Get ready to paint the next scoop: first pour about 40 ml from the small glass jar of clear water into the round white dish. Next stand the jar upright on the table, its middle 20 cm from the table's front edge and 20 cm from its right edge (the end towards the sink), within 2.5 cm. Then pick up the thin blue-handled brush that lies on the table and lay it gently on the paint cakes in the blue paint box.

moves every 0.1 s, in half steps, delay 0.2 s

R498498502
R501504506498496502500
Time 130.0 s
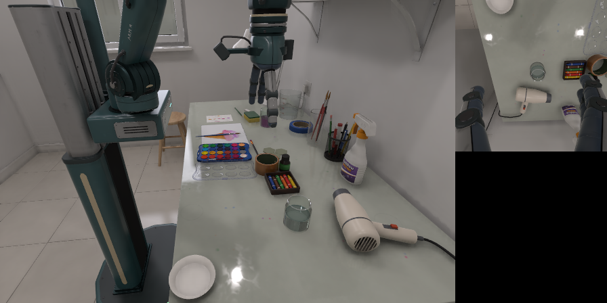C530 R516540360500600500490500600106t500437622i510562623m490562623e465481388

R504512511495492503500
R511524520489482506500
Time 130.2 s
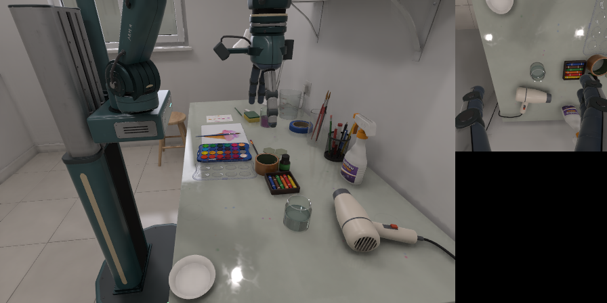C530 R516540360500600500490500599106t500437622i510562623m490562623e465481388

R516536525480470511500
R523546534475460516500
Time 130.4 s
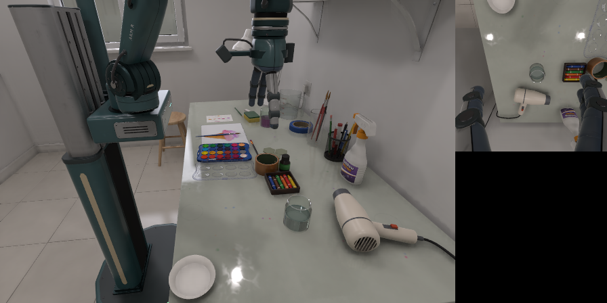C530 R516542361498600498486502599106t500437622i510562623m490562623e466481388

R526550541472456520500
R525554543470454519500
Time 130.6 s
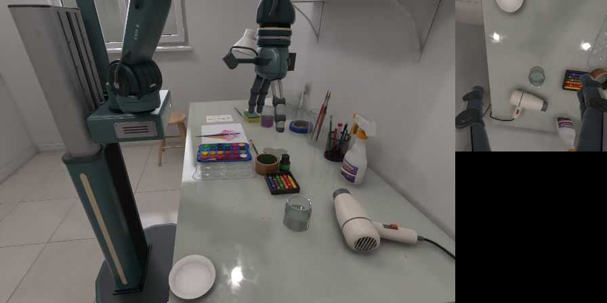C530 R519546364494599489473509596106t500437622i510562623m490562623e468481390

R521556542471454517500
R518556539471454517500
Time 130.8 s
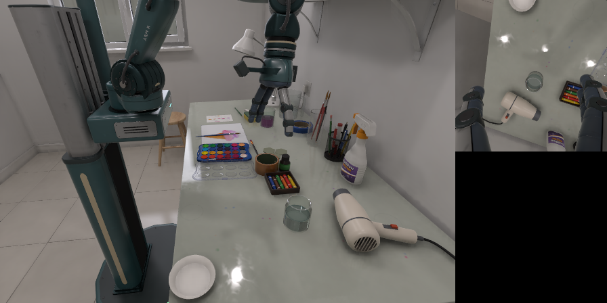C530 R521552368489597477456516589106t500437622i510562623m490562623e472482394

R516556537471454517500
R518558537471454517500
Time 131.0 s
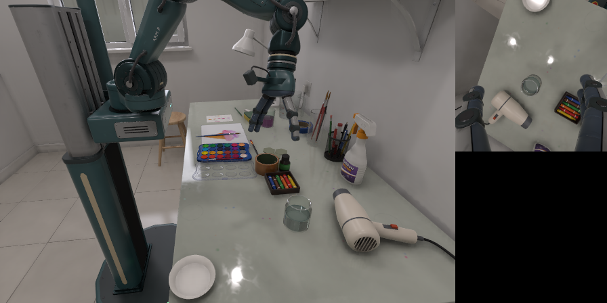C530 R524558372488593465441521578106t500437622i510562623m490562623e477483398

R522558538473454518500
R524558536472454520500
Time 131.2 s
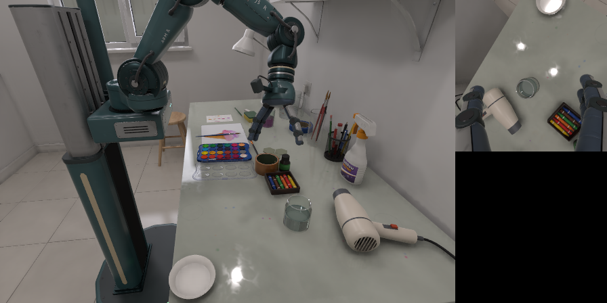C530 R526564376489588453427524564106t500437622i510562623m490562623e481485402

R523558534470454519500
R519558532471454517500
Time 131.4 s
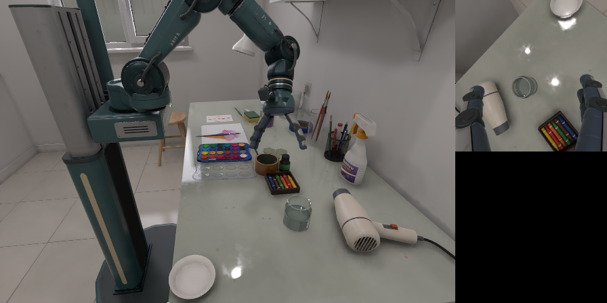C530 R529571379491582443416524548106t500437622i510562623m490562623e486488407

R515560533473454518500
R513562529473454518500
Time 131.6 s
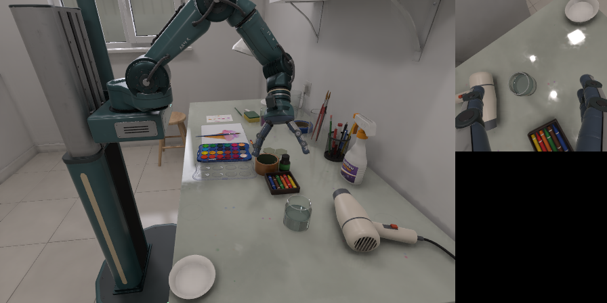C530 R532577383496574433407522530106t500437622i510562623m490562623e492493413

R514564525471454517500e529568545
R513564518473456518500
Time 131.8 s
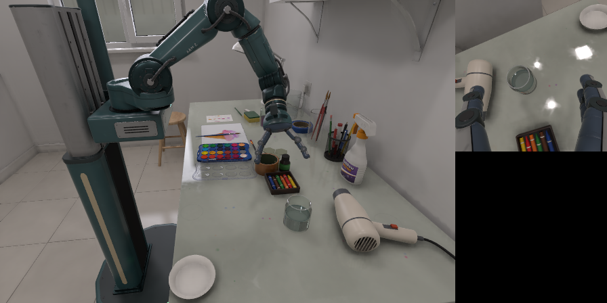C530 R533584386503567426402517511106t500437622i510562623m490562623e497498418

R510560514475458516500
R507548509482466513500
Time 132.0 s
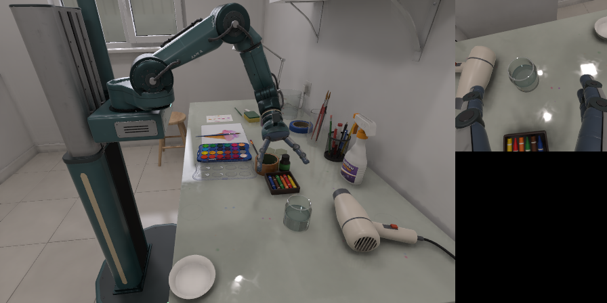C530 R535591388512559420401511493106t500437622i510562623m490562623e500505423

R502534502488480508500
R498520498495490503500
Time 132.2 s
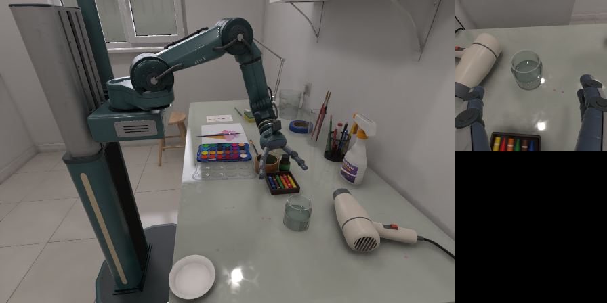C530 R537597390521553418403503478106t500437622i510562623m490562623e503513427

R498508498498496500500
hold
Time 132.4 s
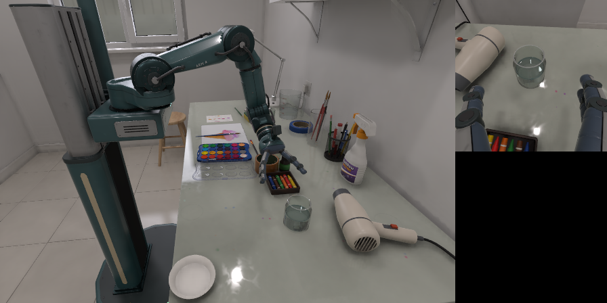C530 R537600390524550417404500472106t500437622i510562623m490562623e504517429

hold
hold
